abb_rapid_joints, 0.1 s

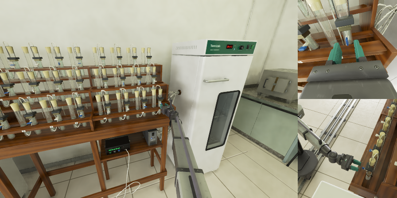R joints 23 164 164 90 -23 -90, 900 -290 1228, 100 -1 0, -1 -100 0, 36. Torso joints 757. Base. Head -19 22. Camera 43 140 1676, 88 -30 -37, -32 -95 0
MoveAbsJ [23.4,163.5,163.5,90.4,-22.8,-90.3], vmax, fine, tool0;
g_MoveTo 35.7;
Set_torso [757.5];
Set_base [0.0,0.0,0.0];
Set_head [-18.9,21.9];

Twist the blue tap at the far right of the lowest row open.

MoveAbsJ [24.4,148.9,148.9,90.6,-23.8,-90.5], vmax, fine, tool0;
g_MoveTo 66.2;
